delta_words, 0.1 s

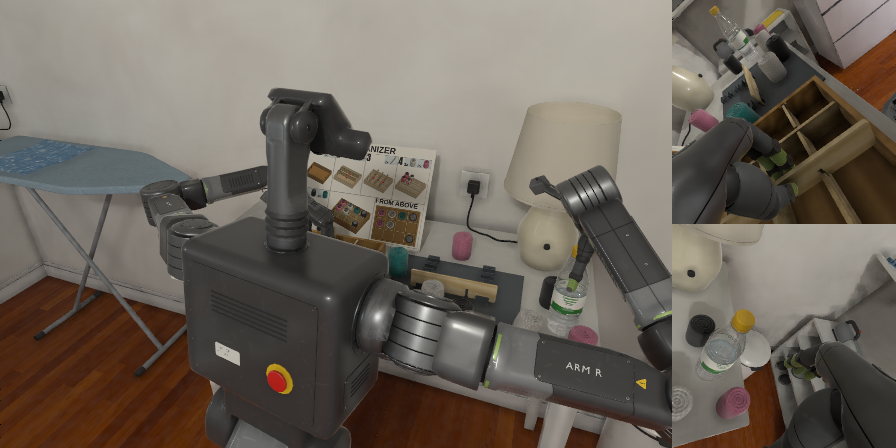R 452 505 693, 0 100 0, 88 0 47, 96, tips 15 -12 123, 21 106 124, 4 106 125, -13 107 122, -28 104 102. L -69 658 1068, 3 100 -7, -89 6 44, 0, tips 14 -38 124, 23 -54 125, 6 -52 126, -10 -43 56, -22 -42 51. Camera 738, -2 48 88, 100 4 0

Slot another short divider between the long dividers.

R right 0t500500500 L down 5 near 1 tipaway 0t499484494i499507497m499509496r500500500l500500500
